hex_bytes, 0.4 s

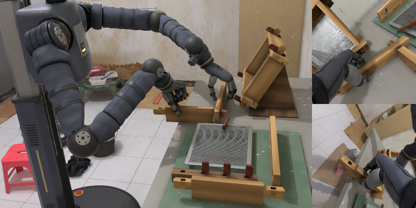R 41 549 1160, 33 94 -9, 27 0 96, 6, tips 15 28 124, 16 54 126, 7 44 65, -10 41 57, -22 41 53. L 206 548 1236, -1 100 0, -94 -1 33, 30, tips 15 -24 124, 20 -69 125, 4 -69 125, -13 -70 122, -28 -72 109. Camera 1413, -3 41 91, 100 8 0

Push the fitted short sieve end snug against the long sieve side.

7EE7B980E7EE8017D1FFF80080080080080080080080D7F67FB80D7FA7FF8037F1800800800800800800AE7800800800800800800800800800800800800800800800
